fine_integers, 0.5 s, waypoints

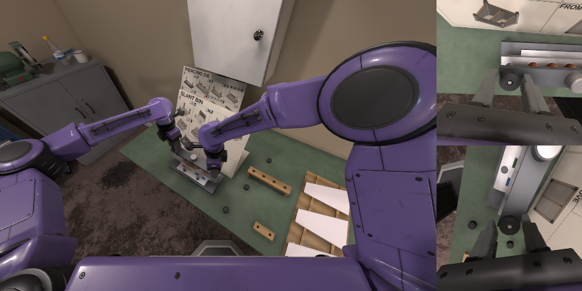R 422 15 137, 0 0 -100, 100 -1 0, 42. L 546 203 135, 0 0 -100, -66 -76 0, 42. Base. Head 0 52. Camera 126 0 672, 62 0 -79, 0 -100 0
42168,1514,13717,-22288,-22130,-48,4219,54572,20256,13517,29421,-10989,-49,4173,0,0,0,12,9063

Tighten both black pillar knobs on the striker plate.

40076,-2330,18323,-22285,-22137,-44,7718,52971,24461,18149,29425,-10975,-31,8070,0,4,-1,16,9062
